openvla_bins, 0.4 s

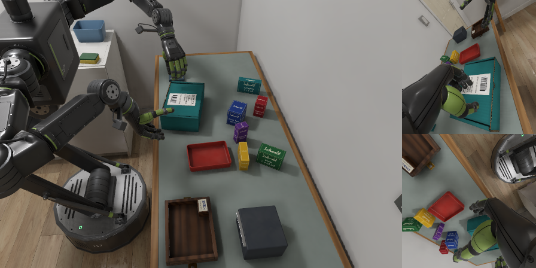R -112 -31 862, 87 -2 48, -35 67 65, 96, tips 15 -13 123, 21 105 124, 4 106 125, -12 107 122, -28 104 102. L -119 -244 1118, 1 77 63, -43 -57 70, 39, tips 15 -20 125, 21 -74 125, 4 -74 125, -12 -74 122, -27 -75 109. Base. Camera 789, 1 -69 -72

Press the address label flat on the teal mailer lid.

128 128 128 128 128 128 255 128 128 128 128 128 128 128 128 128 128 128 128 128 128 128 125 70 130 115 124 105 187 128 137 128 128 119 128 128 119 128 128 119 128 128 119 127 128 128 128
